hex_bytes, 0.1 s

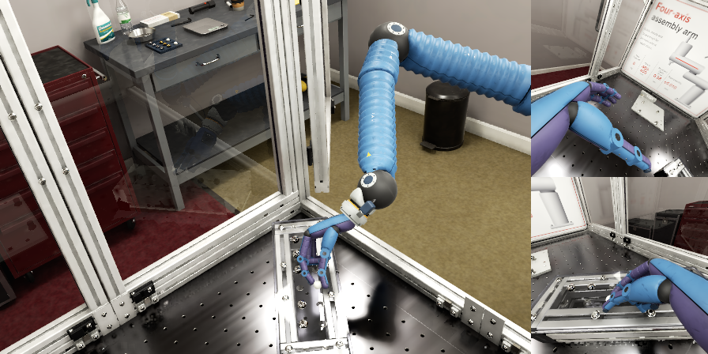R 20 808 746, -24 68 -70, -95 0 32, 6, tips 17 24 145, 16 55 142, 6 36 73, -9 33 62. L 363 570 460, -91 40 9, 7 -6 100, 116, tips 15 27 139, 23 -111 142, 6 -111 142, -11 -111 137. Camera 909, -7 58 82, 99 11 0

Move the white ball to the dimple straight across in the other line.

8047FC7F97FE7ED7FEED67FB7EC8007FF8157FF800800800800800800800801801800800800000800800800800800800800800800800800800
